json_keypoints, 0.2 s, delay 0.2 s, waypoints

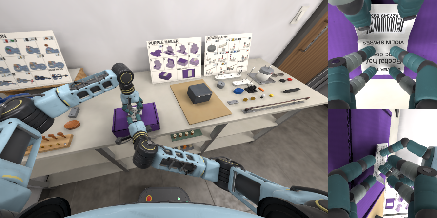R 431 143 106, 85 37 -37, 33 16 93, 17, tips 19 -17 130, 19 15 131, -19 15 131, -19 -18 132. L 508 161 90, 1 0 -100, -20 98 0, 21, tips 19 19 131, 19 -18 131, -19 -17 131, -19 18 131. Base. Head 0 50. Camera 127 1 549, 64 0 -77, 0 -100 0
{"right": {"points": [328.7, 98.3, 150.8, 424.7, 140.3, 89.5, 436.9, 146.0, 123.4], "thumb": [18.8, -17.4, 130.4], "index": [18.6, 15.3, 130.6], "middle": [-18.6, 15.4, 130.9], "ring": [-18.6, -18.1, 132.2]}, "left": {"points": [506.8, 160.8, 209.6, 503.8, 180.5, 89.6, 512.0, 140.8, 89.7], "thumb": [18.5, 18.7, 130.8], "index": [18.6, -18.1, 130.9], "middle": [-18.6, -17.5, 130.6], "ring": [-18.6, 18.4, 130.5]}, "base": [0.0, 0.0, 0.000], "head": [-0.002, 0.873]}

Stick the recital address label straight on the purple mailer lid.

{"right": {"points": [308.8, 93.5, 150.2, 407.5, 137.6, 97.1, 414.1, 140.8, 115.8], "thumb": [18.1, -8.1, 127.7], "index": [18.6, 2.2, 125.4], "middle": [-18.6, 1.7, 125.7], "ring": [-18.6, -2.3, 124.9]}, "left": {"points": [509.5, 163.4, 198.6, 505.1, 185.5, 78.4, 514.4, 140.3, 78.7], "thumb": [18.0, 20.4, 131.6], "index": [18.6, -21.2, 132.6], "middle": [-18.6, -20.4, 132.4], "ring": [-18.6, 19.8, 132.5]}, "base": [-0.1, 0.0, 0.000], "head": [-0.005, 0.874]}
